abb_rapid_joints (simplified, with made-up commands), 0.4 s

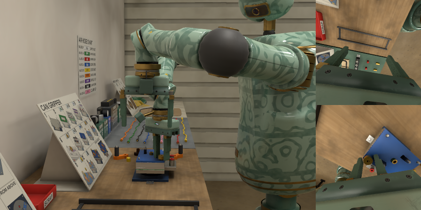R joints 108 0 -117 95 -100 73 -162, 397 45 88, 0 1 -100, 78 -63 0, 32. L joints 106 56 -88 116 138 -119 13, 423 254 233, 1 1 -100, -100 -3 -1, 108. Torso joints 353. Base. Camera 324 1140 384, 8 -99 -12, -100 -8 0
T_ROB_R: MoveAbsJ [107.9,0.0,-116.7,95.2,-100.1,73.4,-161.6], v10, fine, tool0;
T_ROB_R: g_MoveTo 31.7;
T_ROB_L: MoveAbsJ [105.6,56.2,-88.4,116.0,138.3,-119.1,12.6], v10, fine, tool0;
T_ROB_L: g_MoveTo 107.9;
Set_torso [353.0];
Set_base [0.0,0.0,0.0];

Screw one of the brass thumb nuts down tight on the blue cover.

T_ROB_R: MoveAbsJ [107.9,-0.1,-116.7,95.0,-100.2,73.5,-161.1], v10, fine, tool0;
T_ROB_R: g_MoveTo 0.0;
T_ROB_L: MoveAbsJ [105.6,56.2,-88.4,116.0,138.3,-119.1,12.5], v10, fine, tool0;
